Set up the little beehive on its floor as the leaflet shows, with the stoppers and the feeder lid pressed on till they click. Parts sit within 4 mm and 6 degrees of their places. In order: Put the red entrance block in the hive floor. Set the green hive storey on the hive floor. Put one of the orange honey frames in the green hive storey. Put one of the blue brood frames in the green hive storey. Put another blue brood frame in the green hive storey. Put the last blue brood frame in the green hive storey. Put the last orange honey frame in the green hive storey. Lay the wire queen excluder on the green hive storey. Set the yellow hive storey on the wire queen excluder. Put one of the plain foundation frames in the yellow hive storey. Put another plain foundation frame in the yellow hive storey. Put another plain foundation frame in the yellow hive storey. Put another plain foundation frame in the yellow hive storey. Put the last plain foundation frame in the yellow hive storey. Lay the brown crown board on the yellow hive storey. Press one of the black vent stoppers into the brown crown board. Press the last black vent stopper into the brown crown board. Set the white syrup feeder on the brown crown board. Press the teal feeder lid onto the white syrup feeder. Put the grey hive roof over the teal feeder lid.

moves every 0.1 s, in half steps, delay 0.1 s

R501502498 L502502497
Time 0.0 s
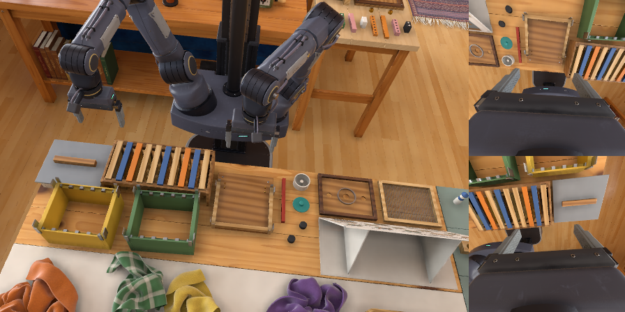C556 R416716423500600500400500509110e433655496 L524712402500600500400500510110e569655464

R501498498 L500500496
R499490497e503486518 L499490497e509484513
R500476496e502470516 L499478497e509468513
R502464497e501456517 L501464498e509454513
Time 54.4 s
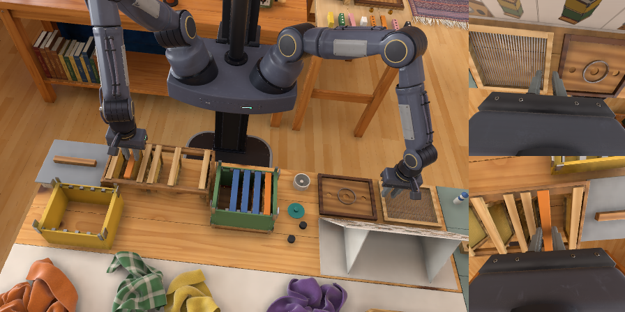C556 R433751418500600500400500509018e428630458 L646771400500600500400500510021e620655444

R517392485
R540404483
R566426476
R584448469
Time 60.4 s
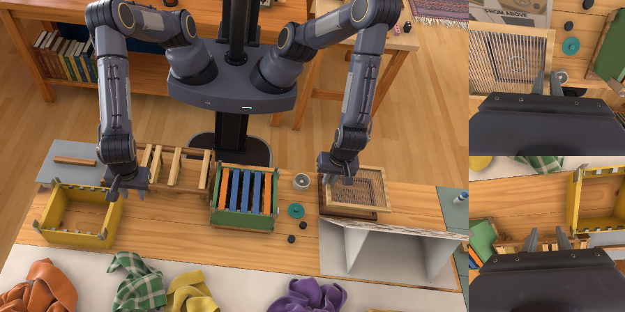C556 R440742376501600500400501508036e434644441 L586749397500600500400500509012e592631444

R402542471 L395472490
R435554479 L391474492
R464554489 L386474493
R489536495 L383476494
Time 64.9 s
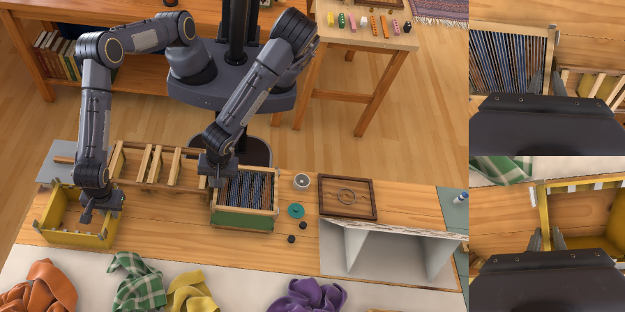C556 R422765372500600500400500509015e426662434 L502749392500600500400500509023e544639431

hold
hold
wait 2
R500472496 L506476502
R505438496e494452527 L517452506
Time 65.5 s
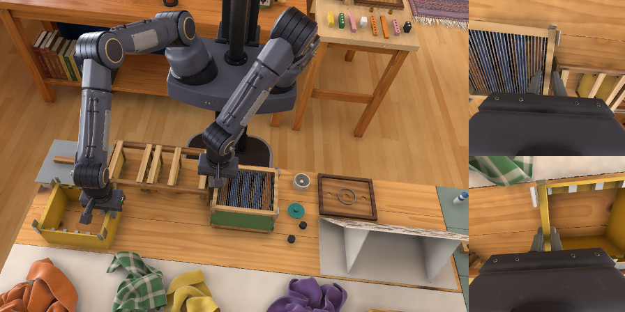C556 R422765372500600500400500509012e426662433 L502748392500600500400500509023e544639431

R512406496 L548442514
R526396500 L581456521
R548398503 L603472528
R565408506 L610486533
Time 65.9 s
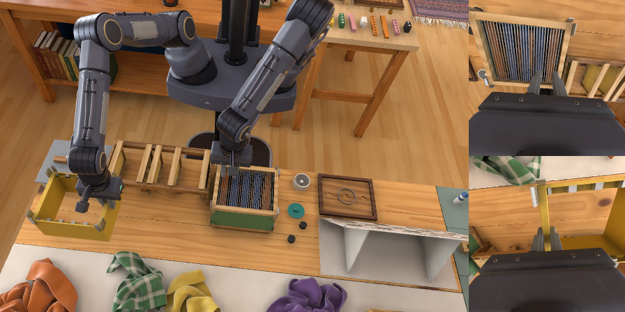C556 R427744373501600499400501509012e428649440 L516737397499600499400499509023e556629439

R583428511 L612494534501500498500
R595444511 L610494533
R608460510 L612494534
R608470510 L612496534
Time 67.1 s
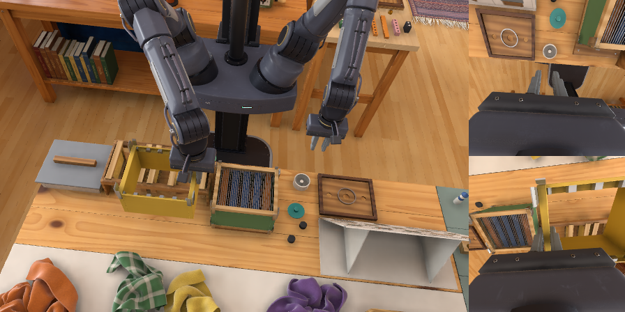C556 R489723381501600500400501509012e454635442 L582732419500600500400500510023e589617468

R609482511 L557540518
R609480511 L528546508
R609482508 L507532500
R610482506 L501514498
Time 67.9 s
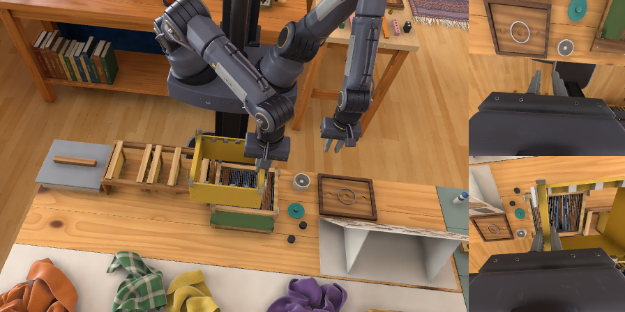C556 R535715386501600500400501509012e480639440 L593740423500600500400500510023e592619466

R562540504
R531542501
R506528499
R498510499501500503500
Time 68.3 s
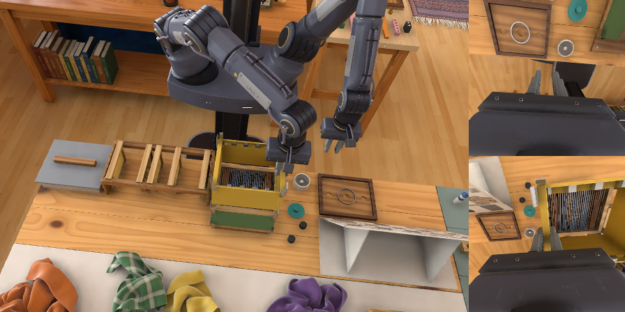C556 R547723388501600500400501509012e491646438 L593740422500600500400500510023e592619466

hold
hold
hold
R498500496501500503500
L497502498
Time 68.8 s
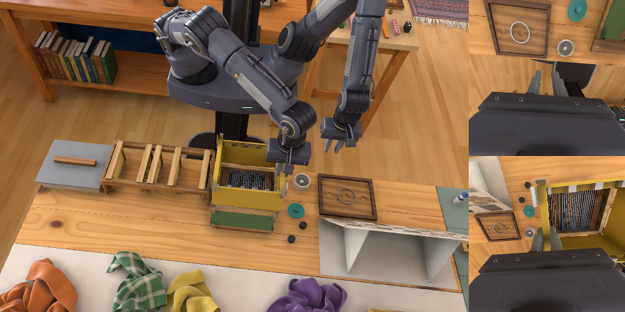C556 R547723388501600500400501509012e492646438 L593740423500600500400500510023e592619466

hold
L497502498
L497502498
hold
hold
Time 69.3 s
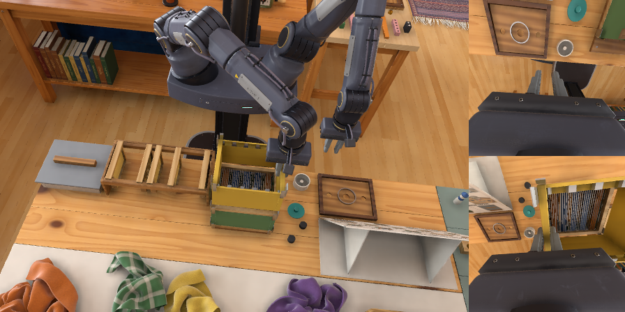C556 R547723388500600500400500509012e492647438 L592740422500600500400500510023e592619466

R497512498
R497524501
R497528501
R498522499
R498518496
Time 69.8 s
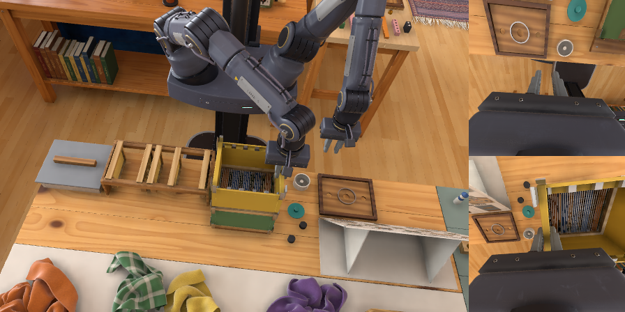C556 R547727388501600500400501509012e492647438 L592740422500600500400500510023e592619466

R498518496500500500514
R499512497501500498510
hold
hold
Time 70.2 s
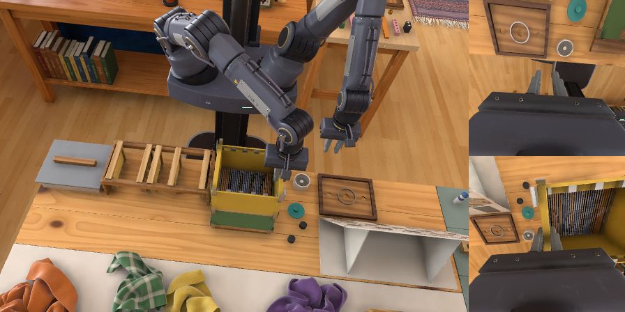C556 R547729388501600500400501509017e492648437 L592740423500600500400500510023e592619466

hold
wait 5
R497502498
hold
hold
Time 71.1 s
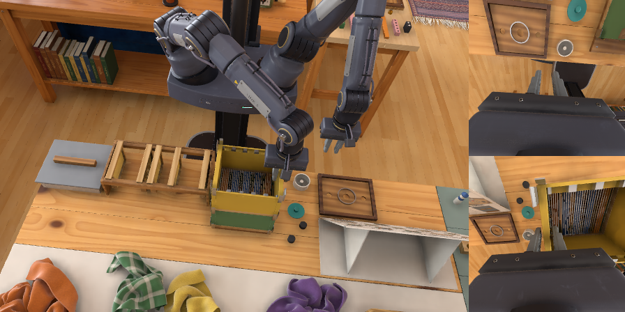C556 R547730388501600500400501509022e492648437 L592740423500600500400500510023e592619466

hold
R494472498
R486440503500500500504
R464420512
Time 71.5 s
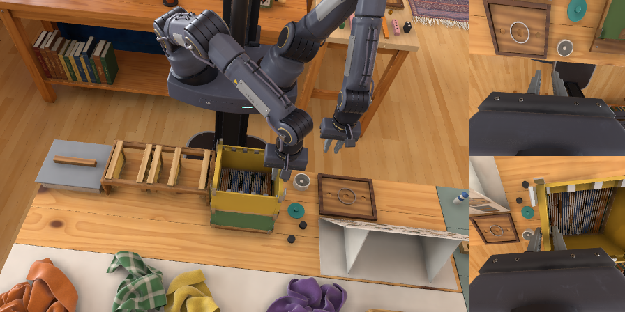C556 R546728388501600500400501509022e491648437 L592740422500600500400500510023e592619466

R436424526 L497496498
R409444534502500501497e417422544 L493472496
R396470540e408430548 L488442492500500500507
R386492544 L477416492
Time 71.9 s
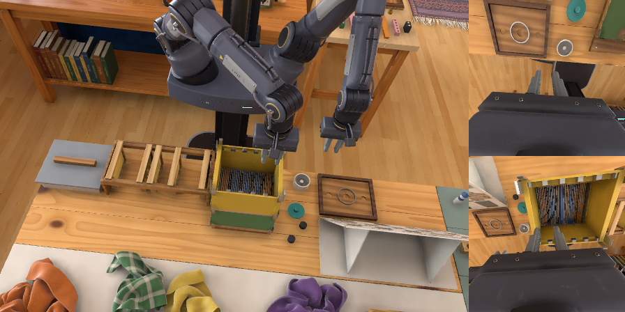C556 R535713393501600500400501509026e480635444 L592738422500600500400500510023e592618468

R385504545500500500507 L458404495
R384508544 L432412494
R389506543 L410436492
R388506542 L389460491
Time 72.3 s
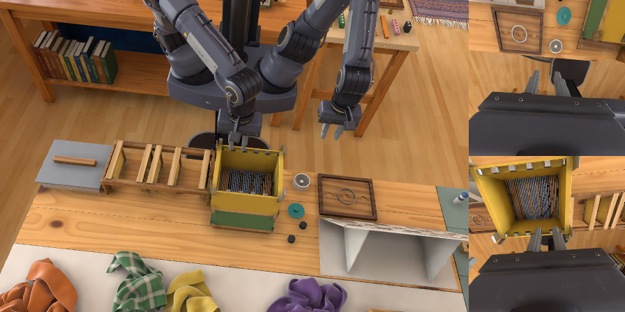C556 R512712403501600499400501509023e462625453 L584720422500600499400500510030e591614481

R383508541 L378478490
R384508540502500501500 L375492491
R387506539 L375498491
R391506537 L379502492
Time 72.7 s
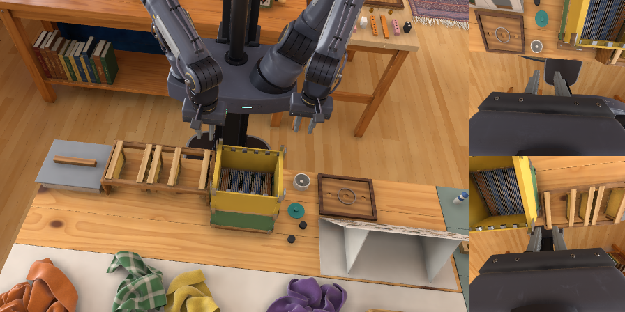C556 R489713412501600500400501509023e448619465 L560713420501600500400501510030e588614478

R391506537 L382506491
R389504540 L382506488
R385502542 L380504487
R385504542 L378500490
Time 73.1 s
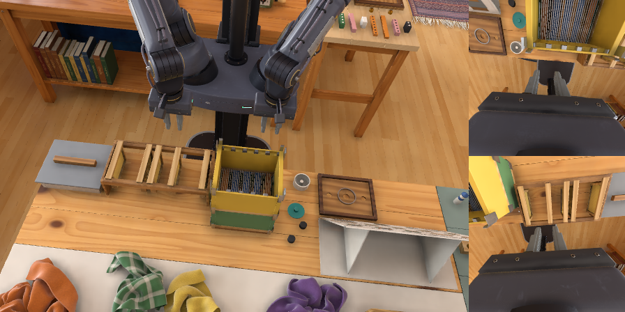C556 R466714420501600500400501509023e438616479 L536714419501600500400501510030e580615466

R388506542 L380498494
R392508542 L381500493
R394512543 L385504490
R398526541 L387502491
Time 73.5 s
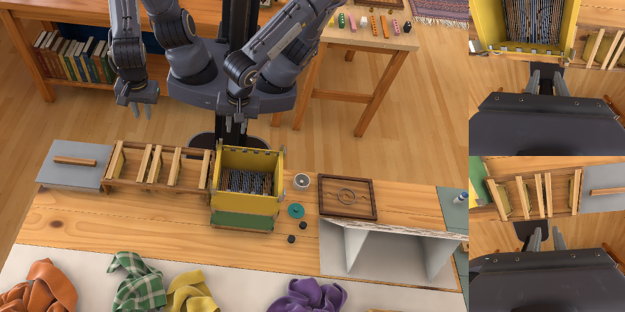C556 R443714429501600500400501509023e434615492 L511713417501600500400501510030e565618456

R401540539 L384500492
R432550528 L386508493
R463552517 L387524491
R487534506 L396552492
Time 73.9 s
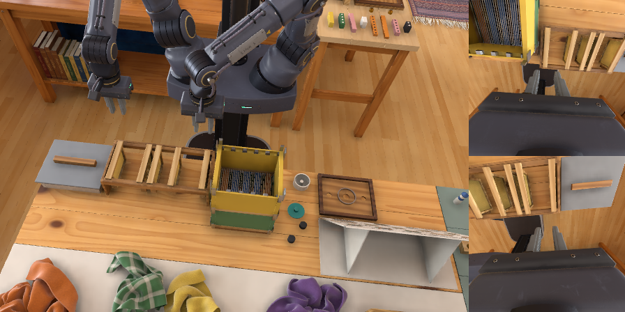C556 R424721438501600500400501509023e432615496 L488713416501600500400501510030e549623449

R497514501 L410576492
L436598492
L460612491
L482616491e460546474
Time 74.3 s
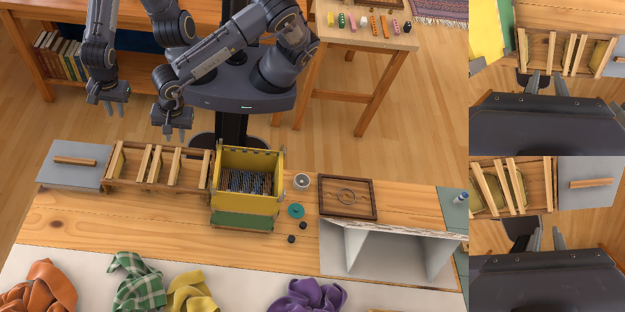C556 R422725439501600500400501509023e432615494 L469727415501600500400501510030e531634443

L494616491
L500592493
L503568495
L504546498
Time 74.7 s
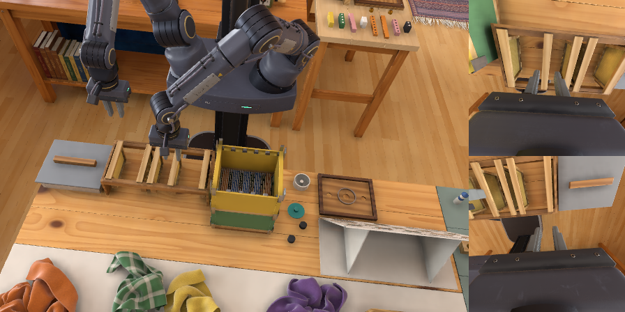C556 R422725439500600500400500509023e432615493 L466749414501600500400501510030e523644437

L504536498
L502522497
L502510497
hold
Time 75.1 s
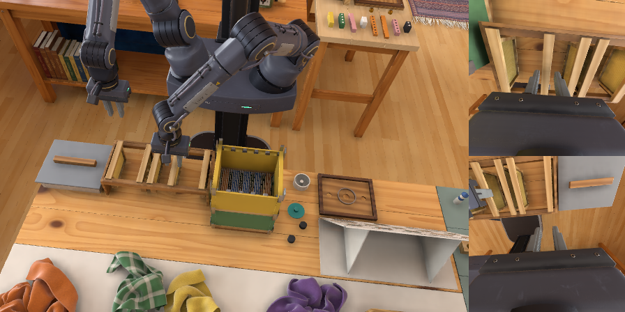C556 R422725439501600500400501509023e432615493 L466756414500600500400500510030e521648436

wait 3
R502502497
R503502495 L504502498
hold
hold
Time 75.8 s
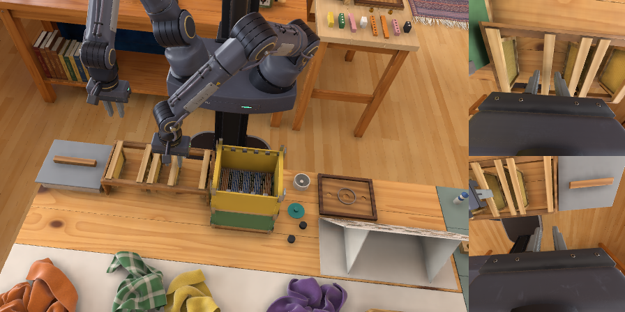C556 R422725438501600500400501509023e431615493 L467756414500600500400500510030e521648436

hold
L499506497
L499512497
L499518497
L501522498
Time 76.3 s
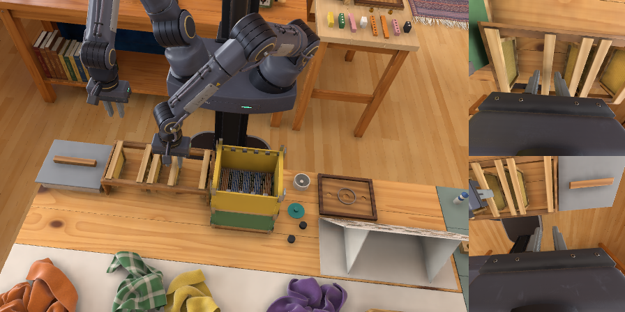C556 R422725438501600500400501509023e431615493 L467757414500600500400500510030e521648436

L501516498
hold
hold
L501502498502500501480
hold
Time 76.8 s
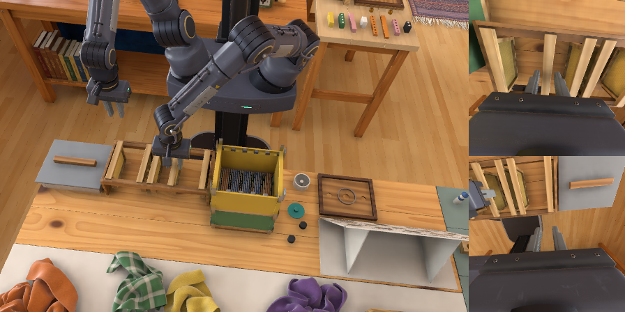C556 R422725438501600500400501509023e431615493 L467759414500600500400500510030e520650435

hold
hold
hold
hold
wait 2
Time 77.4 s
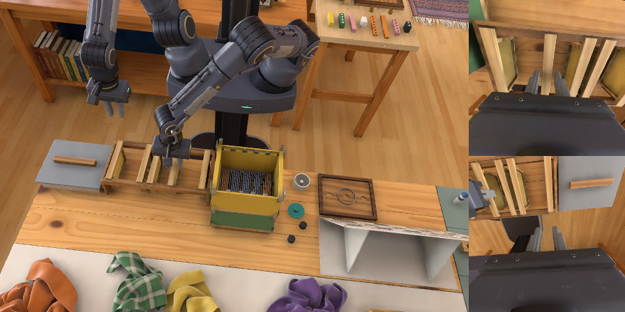C556 R422725438501600500400501509023e431615493 L467759414500600500400500510026e520650435

hold
hold
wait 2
L499472497
L501440498
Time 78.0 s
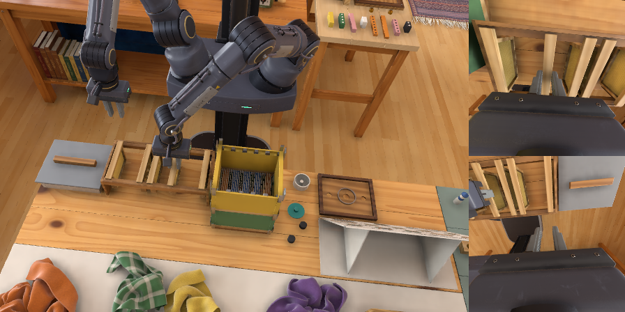C556 R422725438501600500400501509023e431615493 L467759414500600501400500510018e520650435

L503406499
L506392502
L502382497
L500382493
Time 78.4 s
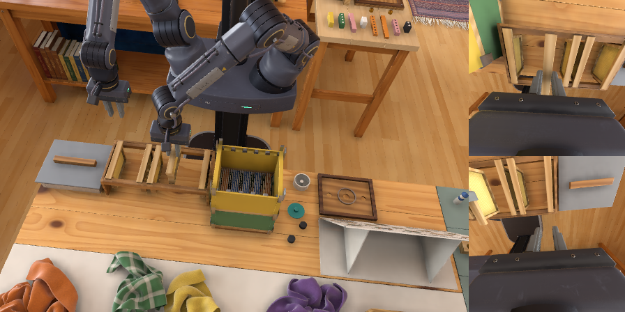C556 R422725438501600500400501509023e431615493 L467739415500600500400500510018e526640439

L499380494
L501386498
L511386498
L524388492
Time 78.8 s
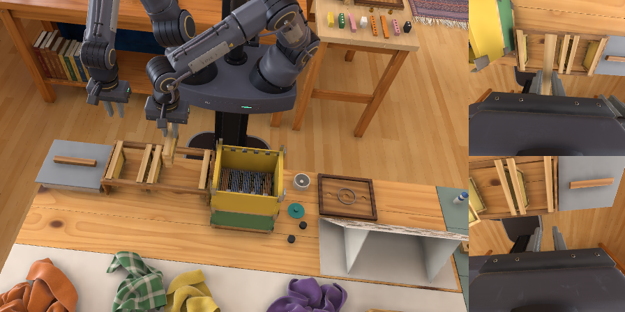C556 R422725438501600500400501509023e431615493 L467714415500600500400500510018e532631445

L543398480
L562414471
L586436462e573468516
L600460462e579472518
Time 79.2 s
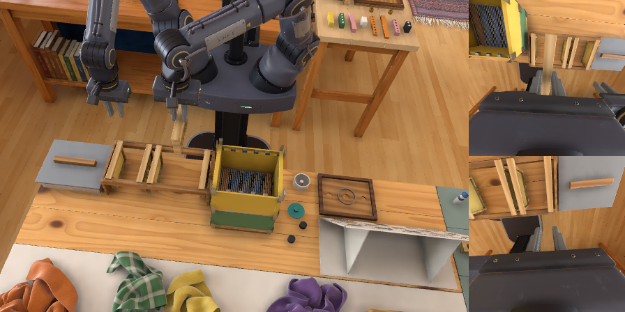C556 R422725438501600500400501509023e431615493 L477694411499600500400499510018e541625449

L611480460e582474520
L610494459e577478521
L612500455
R501502498 L613498454
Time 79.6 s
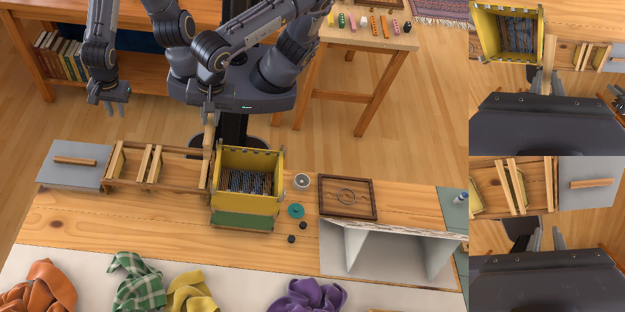C556 R422725438501600500400501509023e432615493 L499690403499600500400499510018e556621450

L615498455
L614502456499500497500
L611514457
L602530459
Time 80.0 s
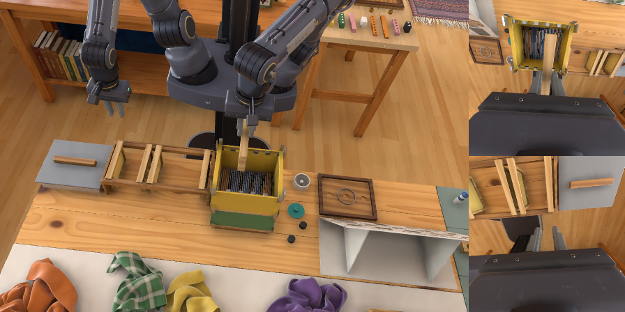C556 R422725439501600500400501509023e432615494 L522690395500600500400500510018e568619453

L588558466
L571582472
L548604481
L526610488
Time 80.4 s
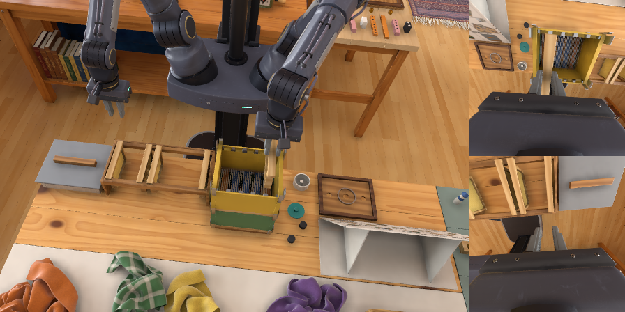C556 R423725439500600500400500509023e432615494 L539702389501600500400501510018e575621452

L513596494
L503568495
L500536496
hold
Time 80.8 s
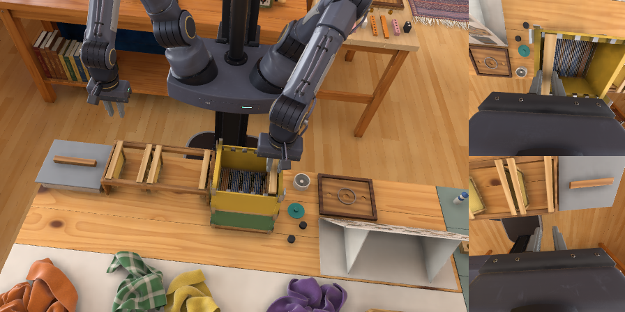C556 R423725439500600500400500509023e432615494 L541719388501600500400501510018e575624446

hold
hold
L499508494496498502500
L498512492493498503500
L500514493
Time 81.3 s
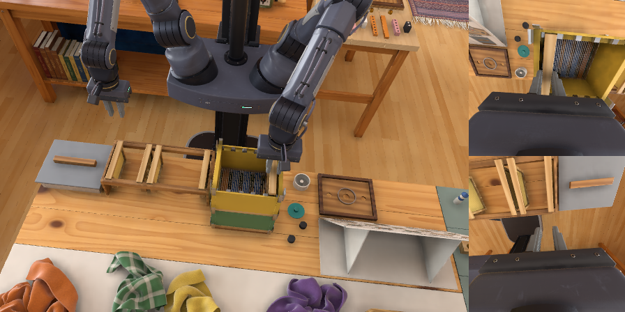C556 R422725439500600500400500509023e432615494 L541720388500600499400500509018e575625445

L499510494497500501500
L500508500
L500504504
L500504504503500499500
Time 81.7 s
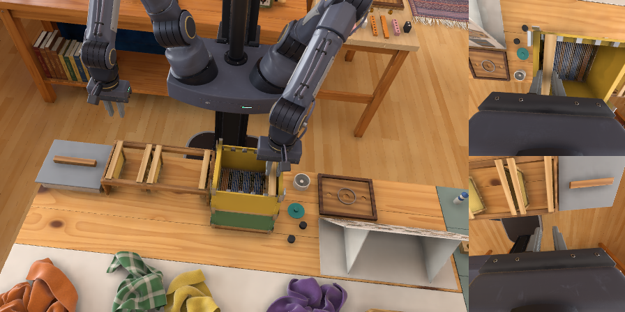C556 R423725439500600500400500509023e432615494 L541722387500600497400500509018e575625445

L500506500506500499515
L499506497506500499505
hold
hold
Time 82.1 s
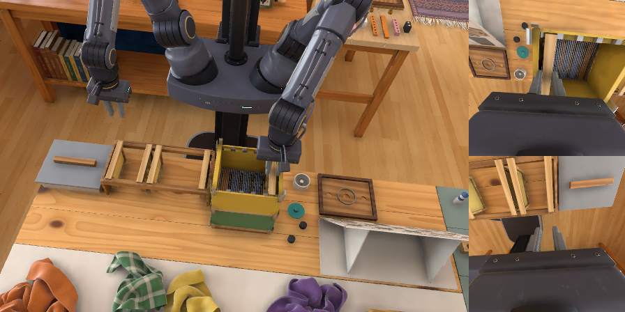C556 R422725439500600500400500509023e432615494 L541722388500600499400500509025e574625445

hold
hold
hold
hold
L497476498
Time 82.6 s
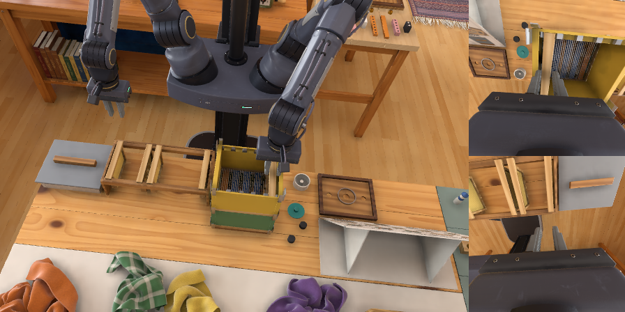C556 R422725439500600500400500509023e432615494 L541722388500600499400500509023e574625445

L489448502500500500506
L468432520
L446440539
L427458555502500501500
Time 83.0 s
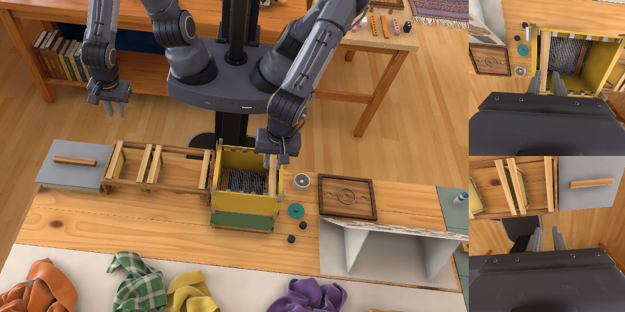C556 R423725439500600500400500509023e432615494 L538714390500600499400500509023e574622449

L417482563
L415502569
L418512569
L414516571
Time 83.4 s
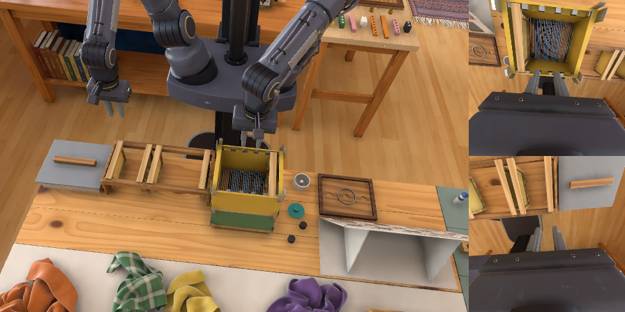C556 R422725439500600500400500509023e432615494 L522708403500600499400500509029e570619454

L415520566
L414532564
L423548557502500501500
L436568547
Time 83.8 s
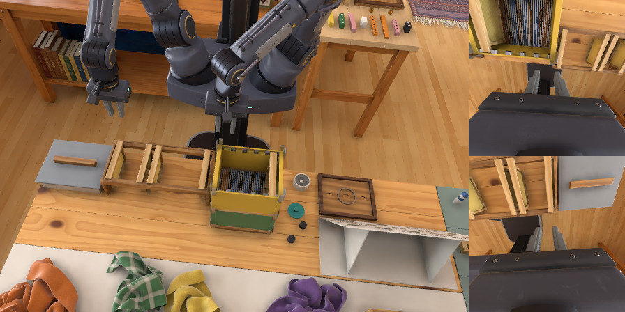C556 R422725439500600500400500509023e432615493 L504712417500600499400500509029e561618455

L451584535
L466600519e446524473
L480608506e448532466
R502502497 L491612499
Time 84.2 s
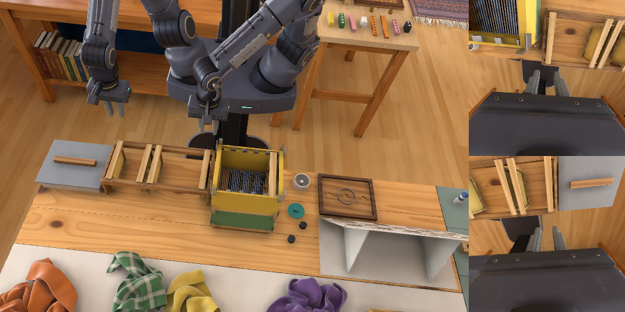C556 R422725439500600500400500509023e432615493 L493728425500600500400500509029e549622449

L498610496
L500588496
L500566496
L500548496
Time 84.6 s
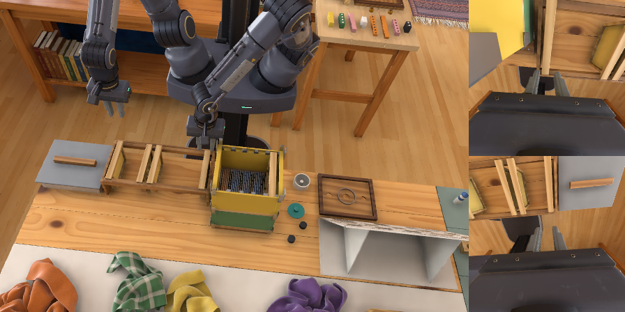C556 R422725438500600500400500509023e432615493 L492749425500600500400500509029e539632441

L502540497
L502522497
hold
hold
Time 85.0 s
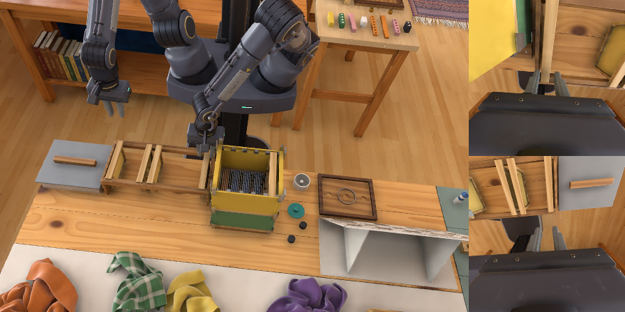C556 R422725439501600500400501509023e432615494 L492756425500600500400500509029e535635439

hold
L500508496501502498500
L503512495
L503520495
L504522498
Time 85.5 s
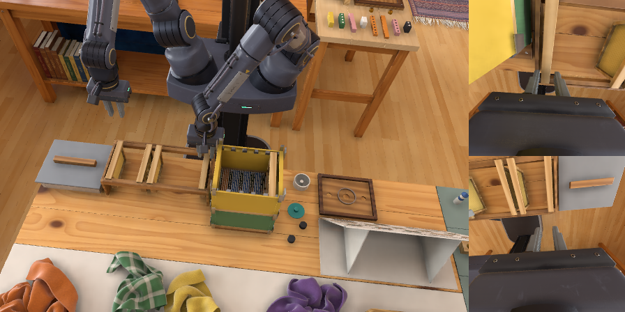C556 R422725439501600500400501509023e432615493 L492757425501600500401501510029e534636438

hold
L501508498
L501504498
L501502498500500500480
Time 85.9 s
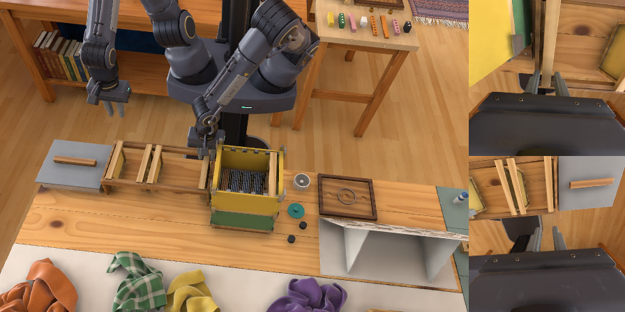C556 R422725439501600500400501509023e432615493 L492760425501600500401501510029e533638438

L501502498
hold
hold
hold
hold
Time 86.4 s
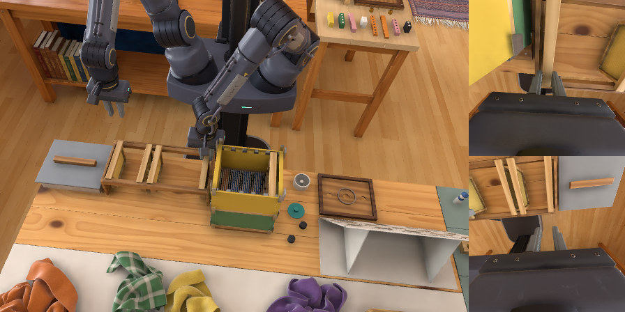C556 R422725439501600500400501509023e432615493 L492760425501600500401501510019e533638438

hold
hold
L503468495
L502432494
L502400494
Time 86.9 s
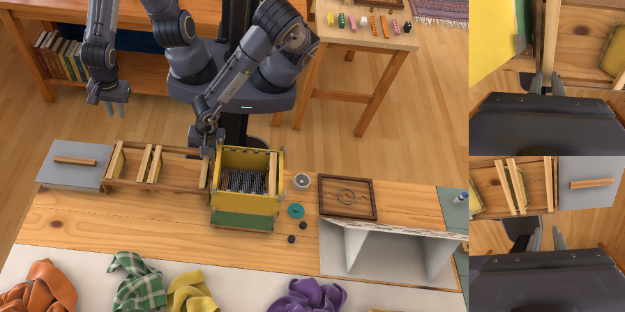C556 R422725438501600500400501509023e432615493 L492756425501600500400501510018e534636438

L504388498
L504386498
L504388498e560452548
L502384497
